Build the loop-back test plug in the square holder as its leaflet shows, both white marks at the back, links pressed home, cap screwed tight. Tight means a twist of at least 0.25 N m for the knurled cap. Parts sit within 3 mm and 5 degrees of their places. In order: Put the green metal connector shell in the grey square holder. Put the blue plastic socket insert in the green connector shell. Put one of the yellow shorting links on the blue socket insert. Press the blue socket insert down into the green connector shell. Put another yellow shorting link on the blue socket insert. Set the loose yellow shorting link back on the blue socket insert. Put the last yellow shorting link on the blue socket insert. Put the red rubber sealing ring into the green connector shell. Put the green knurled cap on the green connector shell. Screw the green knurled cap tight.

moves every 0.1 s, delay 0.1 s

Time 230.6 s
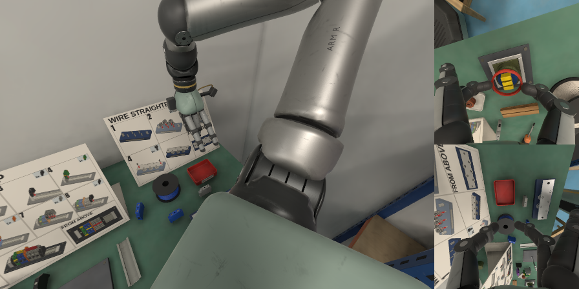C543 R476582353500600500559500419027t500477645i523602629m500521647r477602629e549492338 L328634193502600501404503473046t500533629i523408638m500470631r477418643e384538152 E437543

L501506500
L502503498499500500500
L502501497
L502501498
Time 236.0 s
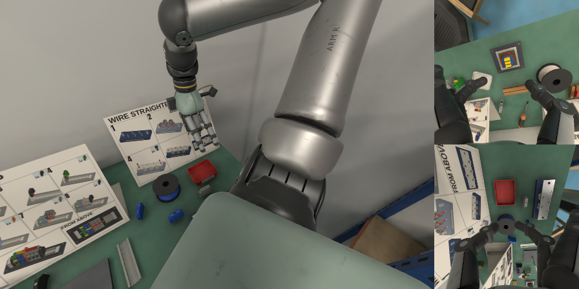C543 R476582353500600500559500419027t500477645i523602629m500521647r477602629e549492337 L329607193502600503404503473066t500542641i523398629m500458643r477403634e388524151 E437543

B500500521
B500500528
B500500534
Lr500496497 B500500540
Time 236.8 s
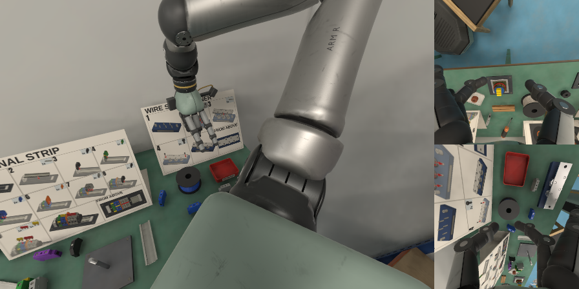C543 R476582353500600500559500419027t500477645i523602629m500521647r477602629e549492337 L329607193502600503404503473066t500542641i523398629m500458643r477401632e388524151 E437543

Lr500496497 B500500567
B500500570
B500500575
Lr500499499 B500500577
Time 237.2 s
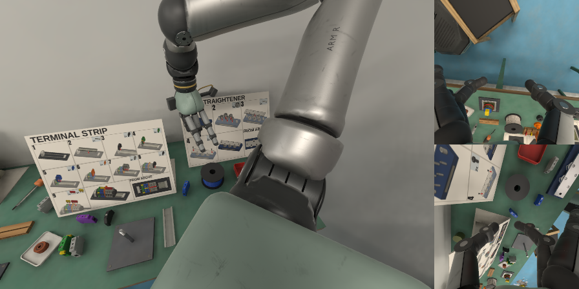C543 R476582353500600500559500419027t500477645i523602629m500521647r477602629e549492337 L329607193502600503404503473066t500542641i523398629m500458643r477399630e388524151 E437543

B499500580
B499500581
L501499499 B500500582
B500500585
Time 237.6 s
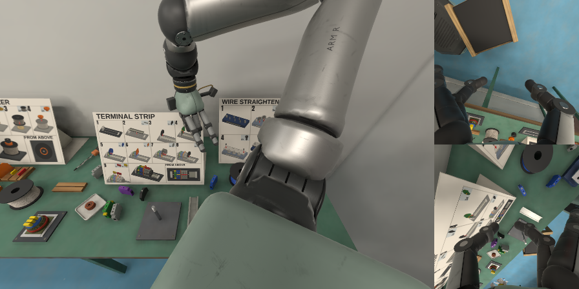C543 R476582353501600500559500419027t500477645i523602629m500521647r477602629e549492337 L329607193502600503404503473066t500542641i523398629m500458643r477398629e388524151 E437543

B500500585
B500501584
B500500581
B500500580
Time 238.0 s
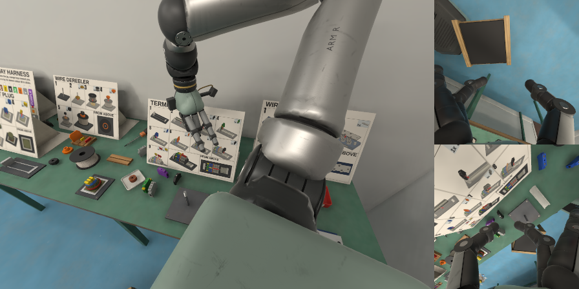C543 R476582353501600500559500419027t500477645i523602629m500521647r477602629e549492337 L329607192502600503404503473066t500542641i523398629m500458643r477398629e388524151 E437543

B500500579
B500500575
B500500570
B500500567
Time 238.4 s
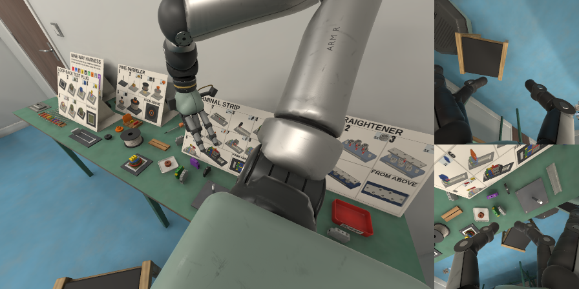C543 R476582353501600500559500419027t500477645i523602629m500521647r477602629e549492338 L329607193502600503404503473066t500542641i523398629m500458643r477398629e388524151 E437543

B500500561
B500500558
B500500552
B500500546
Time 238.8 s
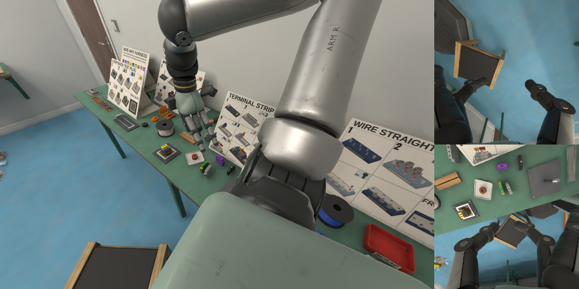C543 R476582353501600500559500419027t500477645i523602629m500521647r477602629e549492337 L329607193502600503404503473066t500542641i523398629m500458643r477398629e388524151 E437543

B500500540
B500500533
B500500527
B500500520
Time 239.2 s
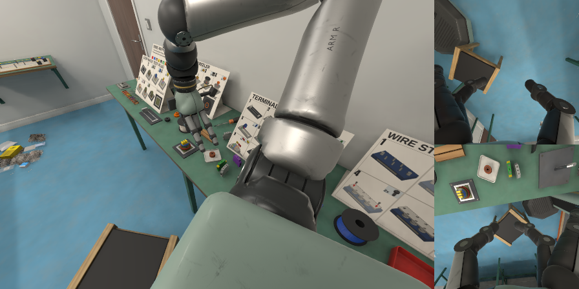C543 R476582353501600500559500419027t500477645i523602629m500521647r477602629e549492338 L328607193502600503404503473066t500542641i523398629m500458643r477398629e388524151 E437543

B500500513
hold
hold
hold
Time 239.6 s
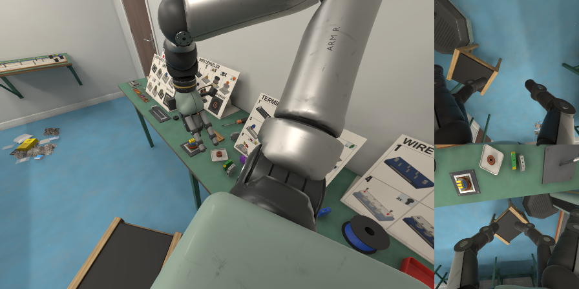C543 R476582353501600500559500419027t500477645i523602629m500521647r477602629e549492338 L328607193502600503404503473066t500542641i523398629m500458643r477398629e388524151 E437543

hold
hold
hold
R501496499e498496501 L501495500e499497502
R501488500e498488501 L501488500e499489502
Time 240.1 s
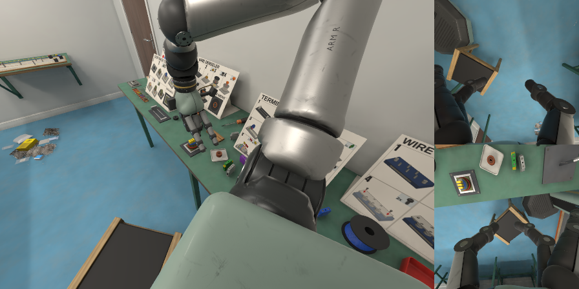C543 R476582353500600500559500419027t500477645i523602629m500521647r477602629e549492337 L328607193502600503404503473066t500542641i523398629m500458643r477398629e388524151 E437543

R501480500e498480500 L501480499e499481502
R502475499e498477499 L502474499e500477503
R502475499e498478499 L502474499e500478503
R501476500e497478499 L501476500e499479503
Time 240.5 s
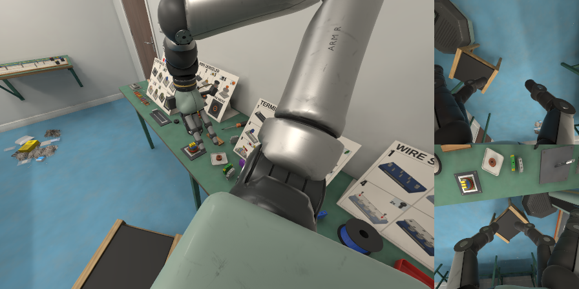C543 R476581353500600500559500419027t500477645i523602629m500521647r477602629e549493337 L329605192502600503404503473066t500542641i523398629m500458643r477398629e388525151 E437543

R501478500e497478500 L500478500e499480503
R501483500e497480503 L501483500e498482502
R501491500e497487505 L501491500e498488501
hold
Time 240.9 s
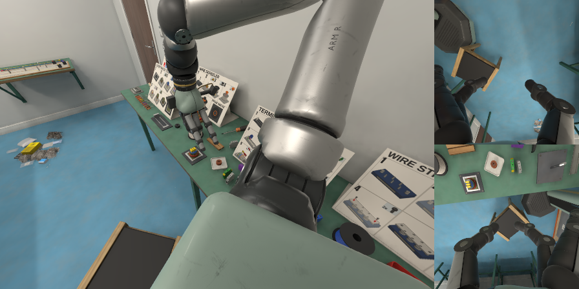C543 R476581353500600500559500419027t500477645i523602629m500521647r477602629e549493337 L328606193502600503404503474066t500542641i523398629m500458643r477398629e388525151 E437543

hold
hold
R501498499
hold
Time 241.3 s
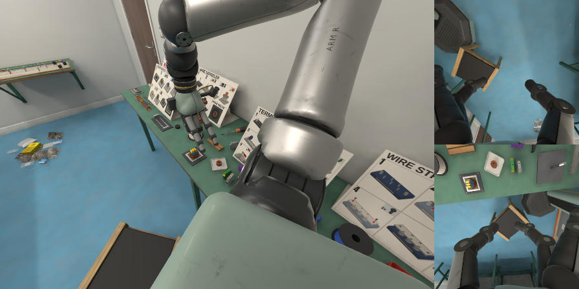C543 R476582353500600500559500419027t500477645i523602629m500521647r477602629e549492338 L328607193502600503404503473066t500542641i523398629m500458643r477398629e388524151 E437543

Rt500496502i500498502m500504502r500498502
Rt500484504i500490507m500518504r500491507
Rt500464504i500480513m500537503r500484511
Rt500456500i500480513m500539500r500477514
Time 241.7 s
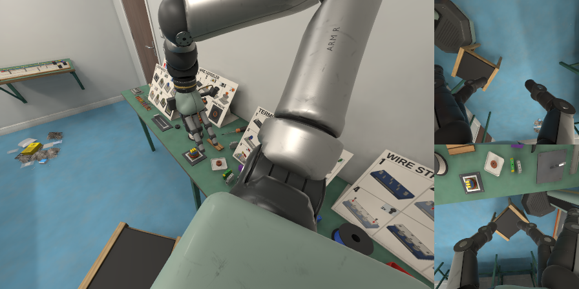C543 R476582353500600500559500419044t500470648i523597634m500531650r477598634e549492337 L328607193502600503404503473066t500542641i523398629m500458643r477398629e388524151 E437543

Rt500461497i500481511m500536496r500480511
Rt500476496i500488506r500486507
Rt500487496m500512497
Rt500492497
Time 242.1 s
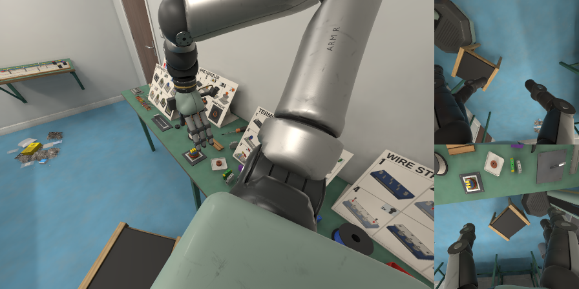C543 R476582353500600500559500419125t500429647i523576646m500571648r477576646e549492337 L328607193502600503404503473066t500542641i523398629m500458643r477398629e388524151 E437543

Rt500497498i500498500m500501499r500498500
R509500505t500502499i500495500m500496500r500495500
R521500512t500507500i500492500m500493500r500493500
R535502521500508500500t500509500i500491500m500491500r500491500 L502498500
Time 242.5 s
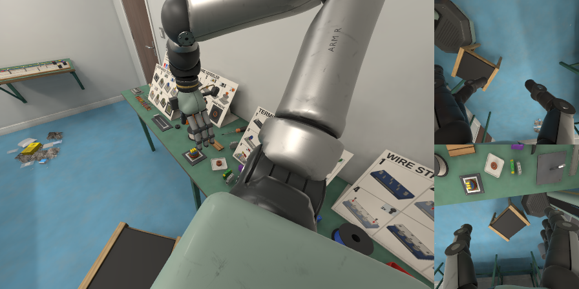C543 R479582354500600500559500419126t500427645i523571647m500571647r477571647e551493337 L328607193503600503404503473066t500542641i523398629m500458643r477398629e388524151 E437543

R547504529500519500500t500510500i500490500m500490500r500490500
R552506533500528500500t500509499i500490499m500490499r500489499
R553506533500532499500t500507499i500489499m500490499r500489499e523506486
R552505533501535499500t500506500i500489500m500490500r500489500e515494480
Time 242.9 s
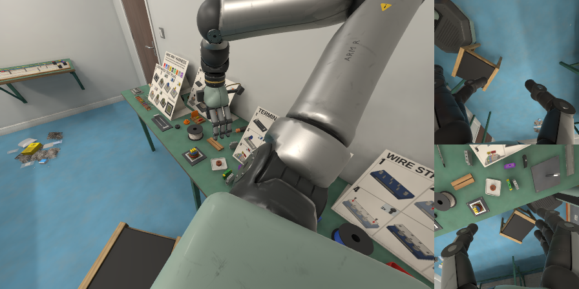C543 R498584367499600499532499405102t500438645i523558647m500558647r477558647e563499335 L328606193502600503404503473066t500542641i523398629m500458643r477398629e388524151 E437543

R552504533501538499500t500506500i500489500m500489500r500489500e512495483
R552503532501539499500t500507499i500489500m500489500r500489500
R553504531501540499500t500508499i500495500m500495500r500495500
R554504530501542499500t500509499i500495500m500495500r500495500
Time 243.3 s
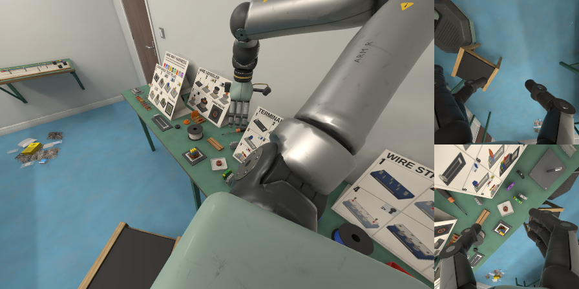C543 R520586381500600499476499403083t500445645i523545646m500546647r477545646e570499328 L328607193503600503404503473066t500542641i523398629m500458643r477398629e388524151 E437543

R556504528500544500500t500509500
R556503524500543500500t500500501m500498500e505502497
R557503522501544499500t500499500i500499500r500499500e500497497
R557501518501544499500t500501500m500499500
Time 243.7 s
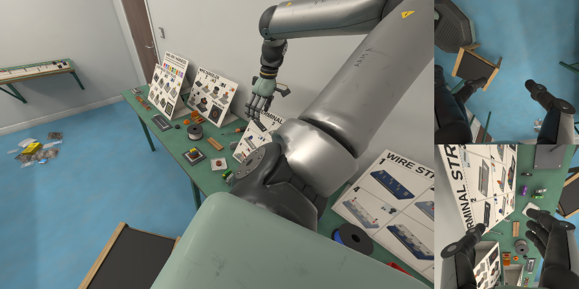C543 R544589393499600499421499438075t500451645i523542646m500543647r477542646e574502326 L328607193502600503404503473066t500542641i523398629m500458643r477398629e388524151 E437543

R558500514501543499500t500506500
R560500510500542499500t500503500i500499500r500499500e502502499
R562498506500543499500t500507500i500496500m500496500r500496500e500500499
R559495500501541499500t500501500i500500501m500499500r500500501e504503497
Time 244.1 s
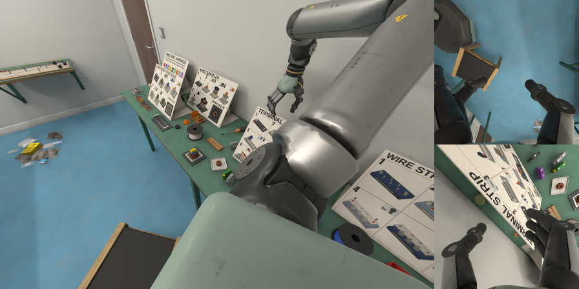C543 R570589399499600499400499500071t500454645i523542646m500542647r477542646e576503325 L328607193502600503404503473066t500542641i523398629m500458643r477398629e388524151 E437543

R557495493501539499500t500502500i500499500m500499500r500499500e504500495
R548496490500532499500i500502500m500501500r500502500e504499495
R537497490500525500500e505502496
R522498493500515500500
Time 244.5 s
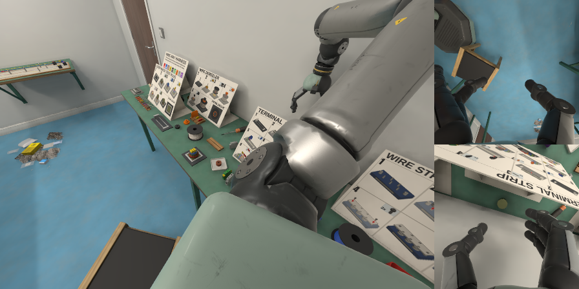C543 R593588397500600500414500552068t500456645i523541647m500541647r477541647e578503323 L328607193502600503404503473066t500542641i523398629m500458643r477398629e387524151 E437543

hold
R501499499
hold
hold
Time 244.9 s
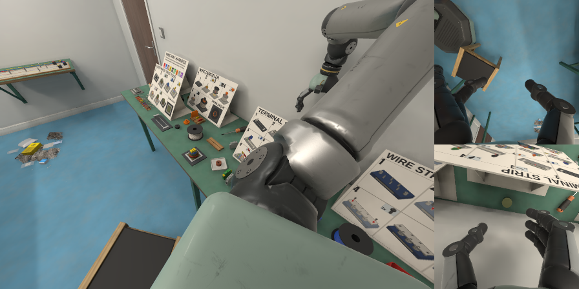C543 R597587395500600500419500559068t500456645i523542647m500541647r477542647e579504323 L328607193502600503404503473066t500542641i523398629m500458643r477398629e387524151 E437543

hold
R505507504501495500500t500502500i500498500m500499500r500498500
R508517509502489499500t500503500
R507527510502485499500t500507500i500496500m500496500r500496500
R505534507503483499500t500501500i500499500m500499500r500499500
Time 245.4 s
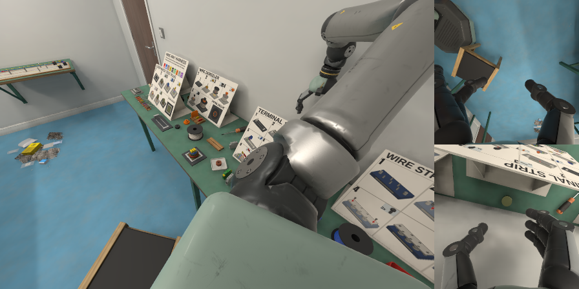C543 R598591398500600501415500552067t500457645i523541647m500541647r477541647e579506325 L328607193502600503404503473066t500542641i523398629m500458643r477398629e388524152 E437543

R504538503503482499500
R503538500503482499500t500499500
R502540500503484499500
R502542500502487499500
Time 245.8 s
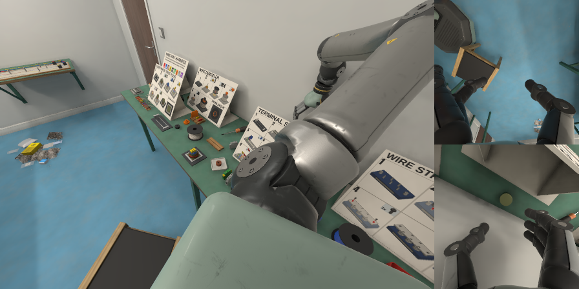C543 R600607400501600505404500528063t500459645i523540647m500540647r477539647e583512325 L328607193502600503404503473066t500542641i523398629m500458643r477398629e387524151 E437543

R502543500501493499500
R501545500501498500500
R501545500
R501544499
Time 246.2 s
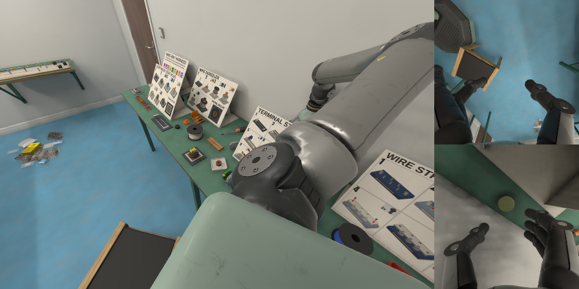C543 R600627401501600506401500516063t500459645i523540647m500540647r477540647e586521328 L328607193502600503404503473066t500542641i523398629m500458643r477398629e387524151 E437543

R501535499
R500526499
R500513499
R500503499
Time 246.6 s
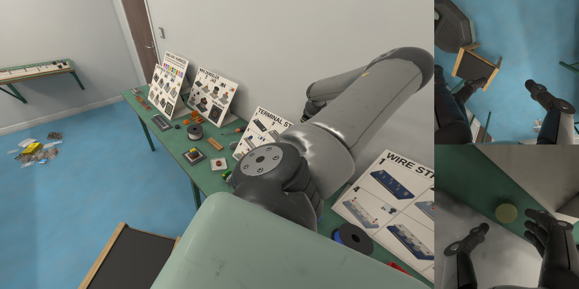C543 R600643401501600507401500516063t500459645i523540647m500540647r477540647e587530332 L328607193502600503404503473066t500542641i523398629m500458643r477398629e387524151 E437543

hold
hold
R501507499
R502516499
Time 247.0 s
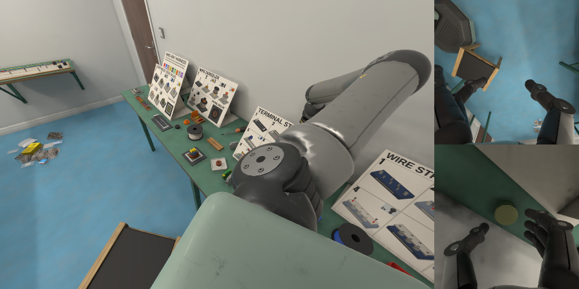C543 R601645401501600507401500516063t500459645i523540647m500540647r477540647e587531333 L328607193502600503404503473066t500542641i523398629m500458643r477398629e387524151 E437543

R501520499
R499519499
R500516499
R500512499
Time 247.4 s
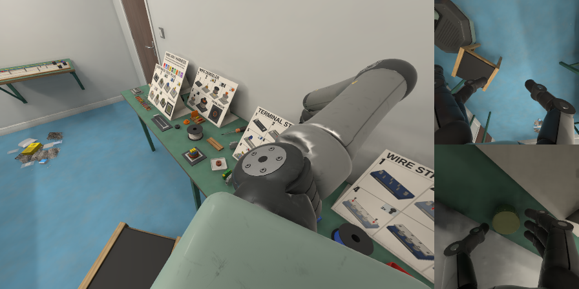C543 R600653401501600507401500516063t500459645i523540647m500540647r477540647e587536335 L328607193502600503404503473066t500542641i523398629m500458643r477398629e387524151 E437543

R500508499
R500505499
R501502499
R500500499
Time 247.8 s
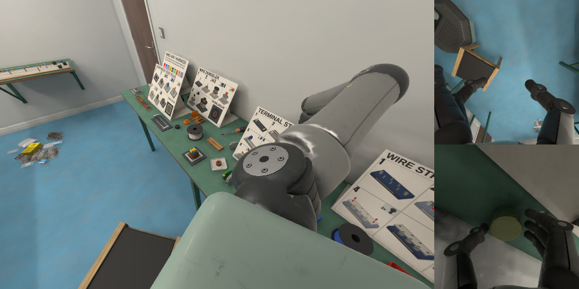C543 R601657401501600507401500516063t500459645i523540647m500540647r477540647e587538336 L328607193502600503404503473066t500542641i523398629m500458643r477398629e387524151 E437543

hold
R500499499
Rt500502500i500498500m500498500r500498500
Rt500505500i500495500m500495500r500495500
Rt500509500i500491500m500491500r500491500
Rt500507500i500494500m500494500r500494500
Rt500505499i500498500m500498500r500498500
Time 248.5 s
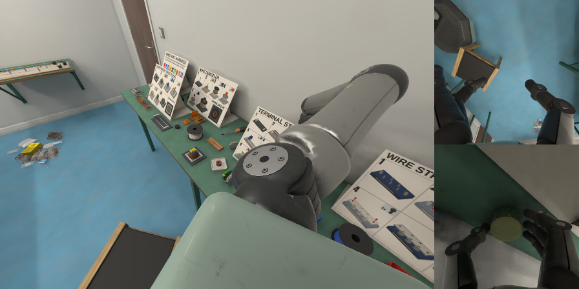C543 R600657401501600507401500516056t500462645i523536647m500536647r477536647e587538336 L328607193502600503404503473066t500542641i523398629m500458643r477398629e387524151 E437543

Rt500510498i500496499m500496499r500496499
Rt500516496i500493498m500491498r500493498
Rm500490498
Rt500516496i500492499m500485497r500492499
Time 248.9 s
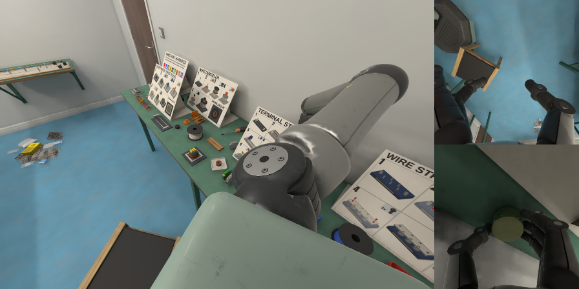C543 R600657401501600507401500516049t500468644i523530646m500535647r477530646e587538336 L328607193502600503404503473066t500542641i523398629m500458643r477398629e387524151 E437543

Ri500493499m500482497r500493499
hold
hold
R500485498t500514497i500495500r500495500
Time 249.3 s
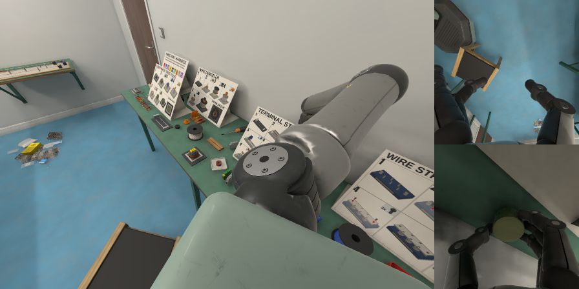C543 R600657401501600507401500516048t500469644i523527645m500535647r477527645e587538336 L328607193502600503404503473066t500542641i523398629m500458643r477398629e387524151 E437543

R500468498i500496500m500484498r500496500
R501453497t500513497
R500442497m500485497r500497499
R499437498t500512497i500497499
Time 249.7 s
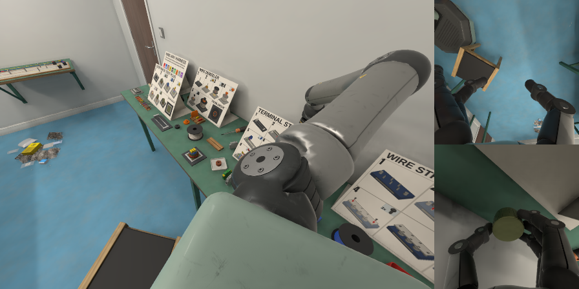C543 R600642401501600507401500516048t500469644i523526646m500535647r477526646e587531332 L328607193502600503404503473066t500542641i523398629m500458643r477398629e387524151 E437543

R498436499m500486497
R497437499t500511498r500498500e493470487
R496435498500499500500i500498500
R490438498500497500500
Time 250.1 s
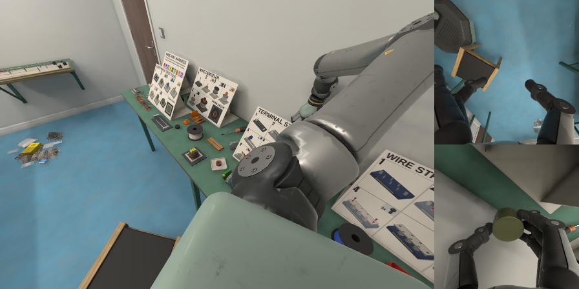C543 R599614401501600507401500516048t500468645i523526646m500534647r477527646e585516326 L328607193502600502404503473066t500542641i523398629m500458643r477398629e387524151 E437543

R482440499499493501500
R470448499499478501500
R459457499500463500500
R450471498500456500500
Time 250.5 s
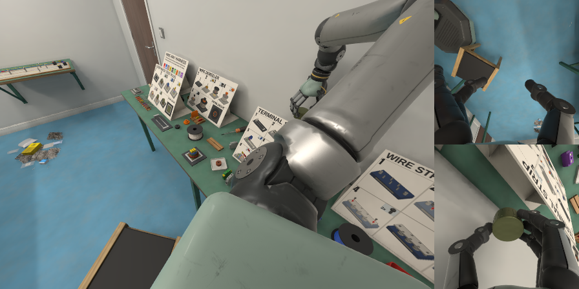C543 R589590400500600507400500492048t500468645i523526646m500534647r477526646e578502321 L328607193502600503404503473066t500542641i523398629m500458643r477398629e387524151 E437543

R446483497499454501500t500510498i500498499m500487498e487488499
R446493497499454501500e500503505
R447500498500455501500e504510509
R450505499500456501500e501510514
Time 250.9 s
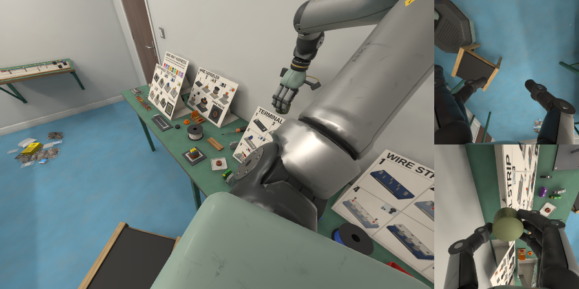C543 R565584400495600505429500430048t500468645i523526646m500534647r477526646e573496321 L328607193502600503404503473066t500542641i523398629m500458643r477398629e388524152 E437543

R451508498499456500500e493505516
R451509497499455500500
R450510496500454501500e486503519
R453510496500455501500e487505520
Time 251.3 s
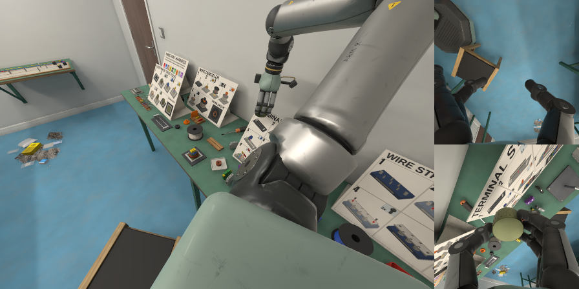C543 R543588399494600500488499401048t500468645i523526646m500534647r477526646e570498327 L328607193502600503404503473066t500542641i523398629m500458643r477398629e388524151 E437543

R455511497500454501500
R456513498500455500500
R455515498500456500500
R453516497500455501500
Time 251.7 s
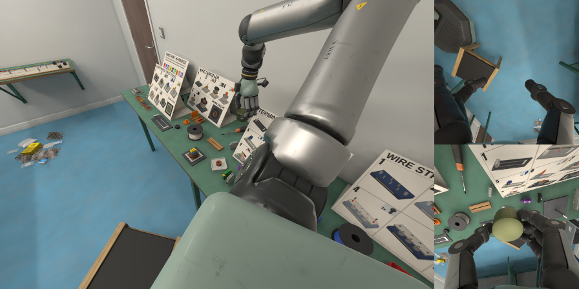C543 R522593398496600495554499416048t500468645i523526646m500534647r477526646e562499335 L328607193502600503404503473066t500542641i523398629m500458643r477398629e388524151 E437543

R454516497500455501500
R455518498500455501500
R454520499500454501500
R454522499501455500500
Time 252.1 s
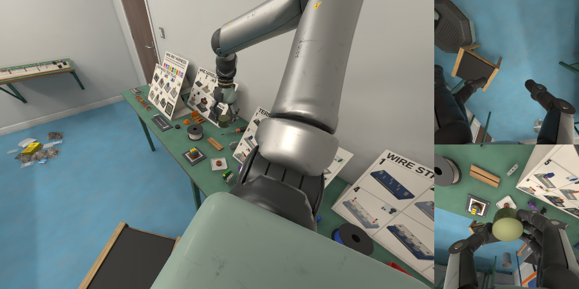C543 R502601398499600493595498470048t500468645i523526646m500534647r477526646e547498344 L328607193502600503404503473066t500542641i523398629m500458643r477398629e388524151 E437543

R454524499501455500500
R454527499500455501500
R455530499500455501500e455515515
R458534499501455501500e459521516
